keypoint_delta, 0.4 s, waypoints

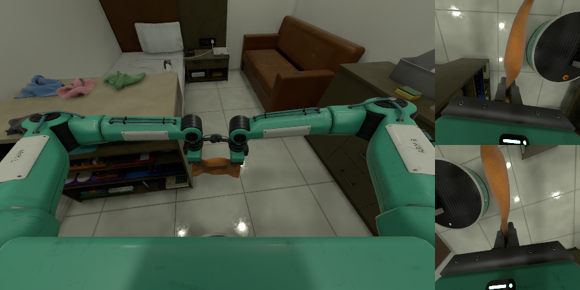R 74 544 347, 0 100 0, 0 0 100, 5. L -86 542 350, 0 100 0, -1 0 -100, 8. Base. Head 0 50. Camera 1286, 0 77 64, 100 0 0

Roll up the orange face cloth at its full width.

R500457500500500504500500495 L500457500500501504500501495 B500500500
